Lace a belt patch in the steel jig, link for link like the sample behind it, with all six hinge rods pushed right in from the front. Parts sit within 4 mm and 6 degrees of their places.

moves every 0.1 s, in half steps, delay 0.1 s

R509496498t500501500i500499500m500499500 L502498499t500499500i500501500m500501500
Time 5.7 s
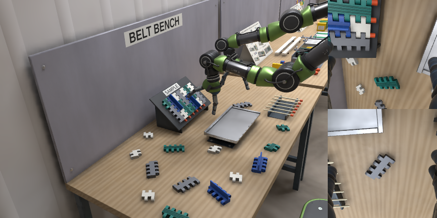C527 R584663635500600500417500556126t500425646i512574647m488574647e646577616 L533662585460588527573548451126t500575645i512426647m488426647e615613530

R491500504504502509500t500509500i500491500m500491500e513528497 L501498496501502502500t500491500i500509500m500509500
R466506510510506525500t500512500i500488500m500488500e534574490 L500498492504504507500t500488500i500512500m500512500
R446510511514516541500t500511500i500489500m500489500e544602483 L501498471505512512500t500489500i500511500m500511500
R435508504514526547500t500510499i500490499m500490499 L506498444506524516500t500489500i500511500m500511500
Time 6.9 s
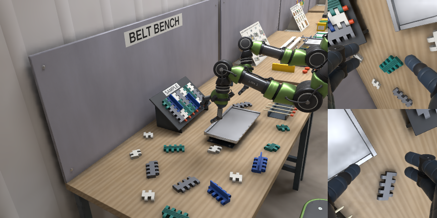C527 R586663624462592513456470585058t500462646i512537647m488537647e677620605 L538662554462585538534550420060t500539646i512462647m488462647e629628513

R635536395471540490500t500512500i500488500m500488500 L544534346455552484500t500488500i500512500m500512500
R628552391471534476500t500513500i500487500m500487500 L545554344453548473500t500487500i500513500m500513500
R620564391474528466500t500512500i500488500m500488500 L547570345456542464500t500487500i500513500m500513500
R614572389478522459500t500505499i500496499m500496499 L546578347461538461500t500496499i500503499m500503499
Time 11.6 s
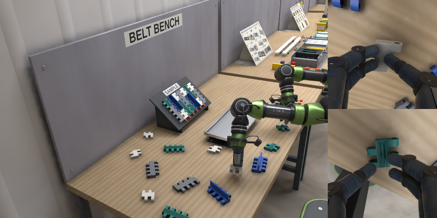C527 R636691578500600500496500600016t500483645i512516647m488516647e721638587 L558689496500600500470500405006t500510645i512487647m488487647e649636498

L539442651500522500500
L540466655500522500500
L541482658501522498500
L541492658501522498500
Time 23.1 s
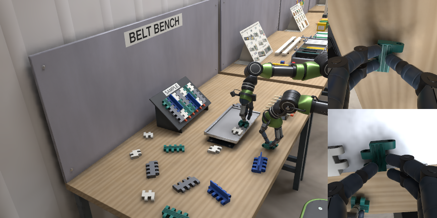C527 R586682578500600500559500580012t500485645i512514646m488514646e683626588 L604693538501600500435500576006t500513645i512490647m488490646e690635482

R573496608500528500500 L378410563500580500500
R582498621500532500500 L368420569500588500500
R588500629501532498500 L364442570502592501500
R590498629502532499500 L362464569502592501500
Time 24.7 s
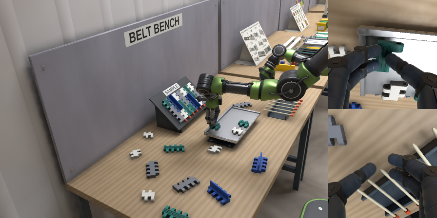C527 R633683649500600500596500529016t500483645i512516646m488516646e715636598 L545680568500600500558500582006t500513645i512490647m488489646e614618518

L502500499
hold
hold
R501500498
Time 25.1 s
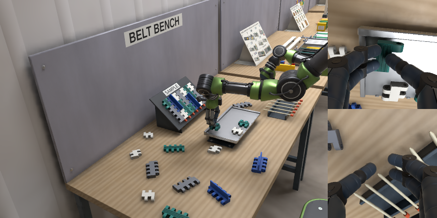C527 R634684650500600500596500528016t500483645i512516646m488516646e716636598 L545681568500600500557500582006t500513645i512490647m488489646e614618518

hold
L501498496
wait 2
L501502496
L501508496
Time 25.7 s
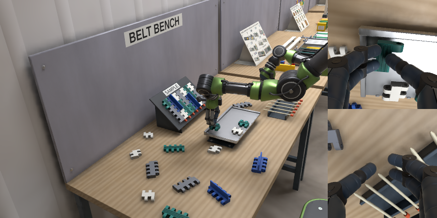C527 R634684650500600500596500528016t500483645i512516646m488516646e716636598 L545681567500600500557500582006t500513645i512490647m488489646e614618518

L502514499
L502516499
L502516499
L502514499
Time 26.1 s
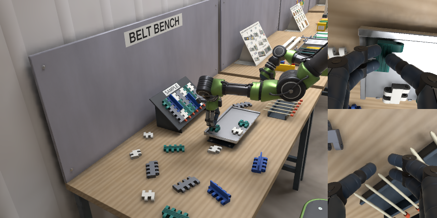C527 R634684650500600500596500528016t500483645i512516646m488516646e716636598 L545683567501600500557500582006t500513645i512490647m488489646e613618518

L502512501
L500510500
Lt500486494i500513494m500511495
L502504499t500492497i500506497m500506498
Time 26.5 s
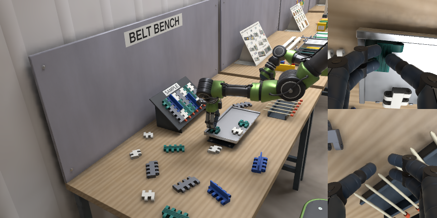C527 R634684650500600500596500528016t500483645i512516646m488516646e716636598 L545685567500600500557500582006t500513645i512490647m488489646e613617518

Lt500499500i500499499m500499500
Lt500502501i500497500m500497501
Li500496500
Lm500497500
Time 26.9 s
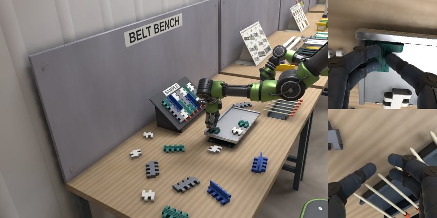C527 R634684650500600500596500528016t500483645i512516646m488516646e716636598 L545686567500600500557500582007t500513645i512489646m488489646e613617518

hold
Lt500502501
Li500501500
L502492499i500501500
L502482494
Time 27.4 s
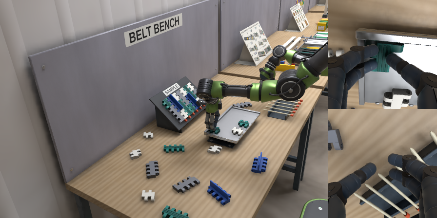C527 R634684650500600500596500528016t500483645i512516646m488516646e716636598 L545686567500600500557500582011t500514646i512486647m488486646e613617518

L499474481500496500500t500502500m500501500
L494470459500492500500t500503500i500497500m500498500
L487478422500484500500t500502499
L483488392500478500500
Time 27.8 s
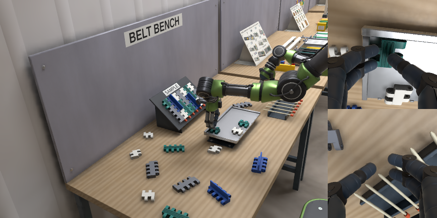C527 R634684650500600500596500528016t500483645i512516646m488516646e716636598 L544683565500600500556500583013t500516646i512486647m488486646e614618517

L479498375500474500500
L480506379500476500500
L485514407499482502500
L491520440499488502500
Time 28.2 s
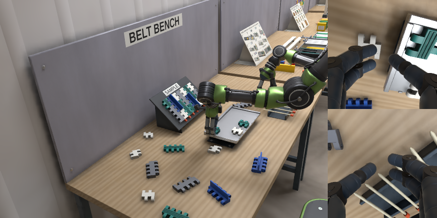C527 R634684650500600500596500528016t500483645i512516646m488516646e716636598 L541681549500600500546500589016t500517645i512484647m488484647e616622508

L497516470
hold
hold
hold
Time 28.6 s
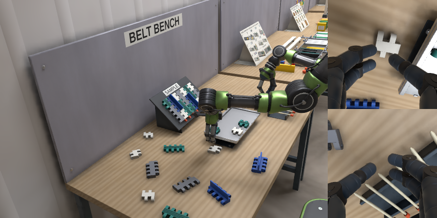C527 R634684650500600500596500528016t500483645i512516646m488516646e716636598 L539684539500600500540500592016t500517645i512484647m488484647e617623505

hold
B502502499
B507509494
L500500500 B515518488
B523527481
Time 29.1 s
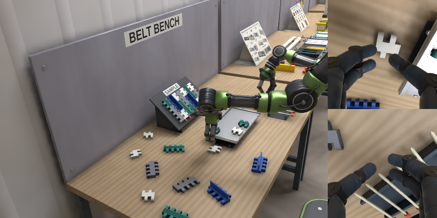C527 R633684650500600500596500528016t500483645i512516646m488516646e714636598 L539684540499600500541500591016t500517645i512484647m488484647e615623505

B529535476
B535542472
B539546469
B542548466
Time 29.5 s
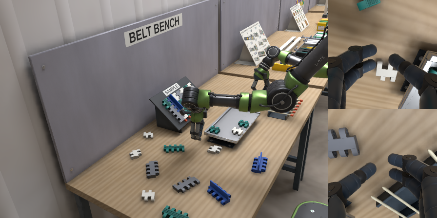C527 R623684650500600500598500521016t500483645i512516646m488516646e701636593 L521685547500600500547500588016t500517645i512484647m488484647e596623507

B543549465
B542548466
B539546468
B535541472
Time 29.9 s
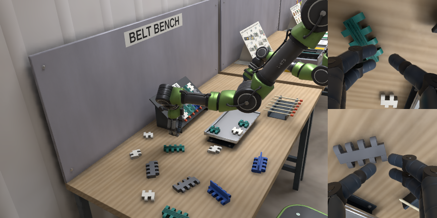C527 R609684652500600500599500511016t500483645i512516646m488516646e681636587 L497685560500600500556500583016t500517645i512484647m488484647e568623513

L506496500500500500500 B529535476
B523527481
R508498500 L508494500 B515519487
B508509494
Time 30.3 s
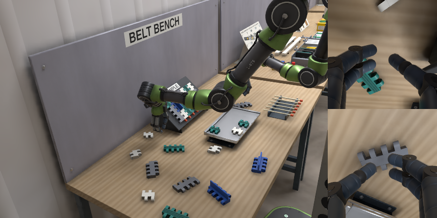C527 R599684655500600500600500504016t500483645i512516646m488516646e666637584 L480685571500600500562500579016t500517645i512484647m488484647e548623518

hold
hold
hold
hold
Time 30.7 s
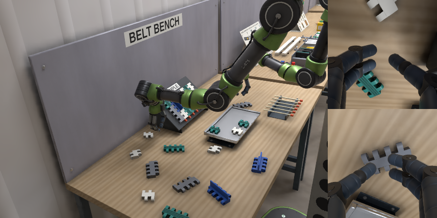C527 R598684655500600500600500503016t500483645i512516646m488516646e663637584 L478684572500600500563500578016t500517645i512484647m488484647e545623519

hold
L496500501500496500500
L493498504502490501500
L478496513501474502500
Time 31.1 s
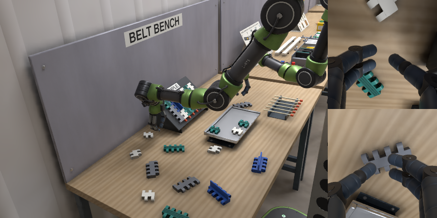C527 R598684655500600500600500503016t500483645i512516646m488516646e663636584 L478685572500600500562500578016t500517645i512484647m488484647e544623520

L461496523503456505500
L442498532504436509500
L430504539504422509500
L427518541503422511500
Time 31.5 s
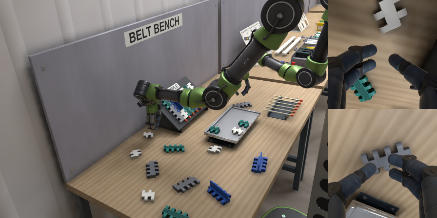C527 R598684655500600500600500503016t500483645i512516646m488516646e663636584 L472685576498600501545500589016t500517645i512484647m488484647e542622520

L435530537504428509500
L454534527502448509500
L473530516500466506500
L488518507
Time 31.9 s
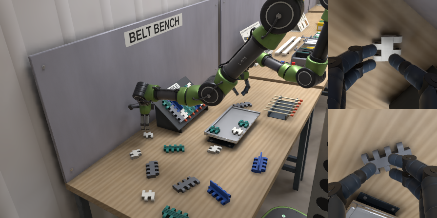C527 R598684655500600500600500503016t500483645i512516646m488516646e663636584 L461689582494600500506500600016t500517645i512484647m488484647e539619524

hold
L500502500501498502500
hold
hold
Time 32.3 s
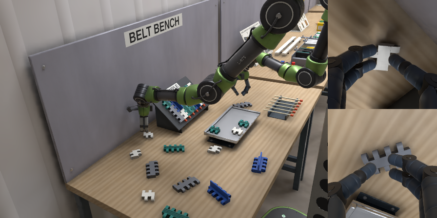C527 R598684655500600500600500503016t500483645i512516646m488516646e663636584 L459691583492600500499500600016t500517645i512484647m488484647e539618525

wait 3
L504496499
hold
hold
L502498501
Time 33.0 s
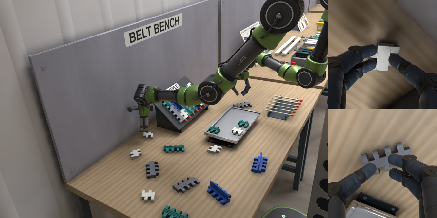C527 R598684655500600500600500503016t500483645i512516646m488516646e663636584 L459691583491600500499500600016t500517645i512484647m488484647e539618524

hold
hold
hold
R504498501500496500500 L506500500
R505498503500488500500 L510502501
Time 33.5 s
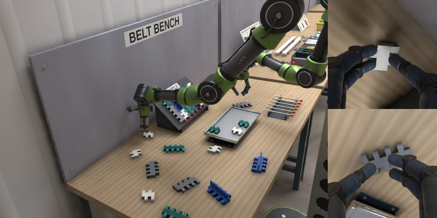C527 R598684655500600500600500503016t500483645i512516646m488516646e663636584 L459691583491600500499500600016t500517645i512484647m488484647e539618524

R508498510500468500500 L515512500
R512500518500448500500 L515520500
R516498527500428500500 L512524501
R519500532500414500500 L508522500t500497500i500505500m500504500
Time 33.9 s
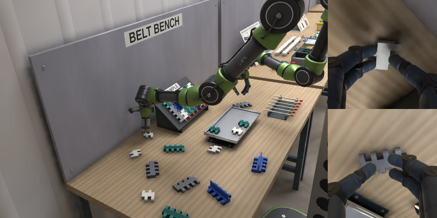C527 R599684657500600500598500522016t500483645i512516646m488516646e662636587 L461694583492600500499500600016t500517645i512484647m488484647e540619524

R518498536499406502500 L504518499t500496500m500505500
R519498538501404502500 L502514499i500505500m500505500
R517496539509410504500 Lt500496500i500506500m500505500
R516496541521416508500 L502504499t500496500i500506500m500505500
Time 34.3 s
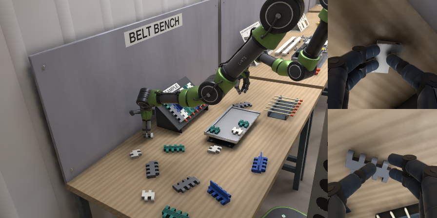C527 R602684663500600501574500567016t500483645i512516646m488516646e658632597 L461697583491600500499500600008t500514645i512489647m488489646e540619525

R513498547535422509500 Lt500498501i500506500
R509498552545422510500 Lt500501500i500501499m500505500
R505500559550418505500 Lm500505500
R502500565552410497500 Lt500494498i500504499m500503499
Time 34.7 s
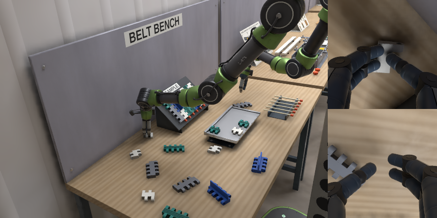C527 R603684670492599515543490590016t500483645i512516646m488516646e656631601 L461697583491600500499500600005t500514646i512494647m488491647e539618525

R498500570547400487500 Lt500487495i500509497m500506497
R495498573541390478500 Lt500481492i500513495m500510495
R496498569531382467500 L503500497t500481491i500511495m500512494
R500496562521378460500 L503490495i500506497
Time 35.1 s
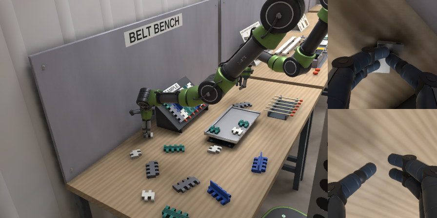C527 R603684682482592534491464593016t500483645i512516646m488516646e654629604 L461697584491600500499500600001t500513646i512500644m488490647e539618525

R512496542510380455500 L505470495t500483492m500514494
R523496525501384455500 L508446494
R536496505493390455500 L519424491500502500500
R543496495485398455500 L539412483500506500500
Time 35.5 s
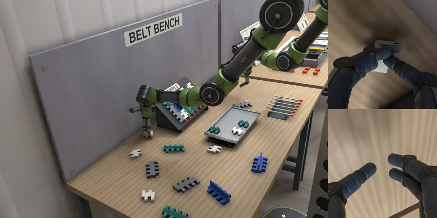C527 R605684691481594528423468556016t500483645i512516646m488516646e648624611 L462692583491600500499500600000t500510644i512503643m488487648e541620524

R548496490476408457500 L572410471500510500500
R548498490469416461500 L603412461500516500500
R543498501473416468500 L630424453501520498500
R536498512479414476500 L646436449499522498500
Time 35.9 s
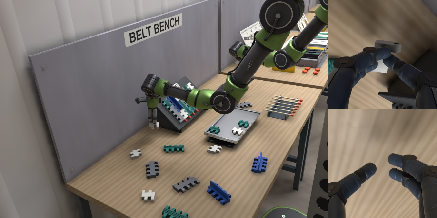C527 R611684690492599511402491516016t500483645i512516646m488516646e645622613 L471679580491600501504500600000t500509644i512503643m488487648e551627519

R530498520489410487500 L658458450499524498500
R524498527496406493500 L663476454499524498500
R523498531499402498500 L666490459499526498500
R522498535501400498500 L666496465499526498500
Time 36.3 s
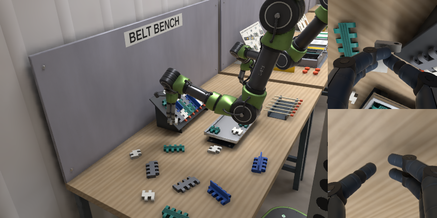C527 R617684693500600500408500461016t500483645i512516646m488516646e646622613 L498671572491600502518500598000t500509644i512503643m488487648e569635509

R519498536502400501500 L667498478500526500500
R519498536502400501500 L668500490500524500500
R520498534502400501500 L667500509501524498500
R520498534502402501500 L662500528499526498500
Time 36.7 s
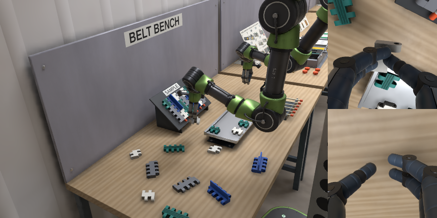C527 R619684698500600499437500422016t500483645i512516646m488516646e651626609 L522670569491600503530500595000t500509644i512503643m488487648e587638499

R519500532502410501500 L654500553499526498500
R517504529502420501500 L641500576501526498500
R511512521502442501500 L627500598501524498500
R509518513502462501500 L614502610502524499500
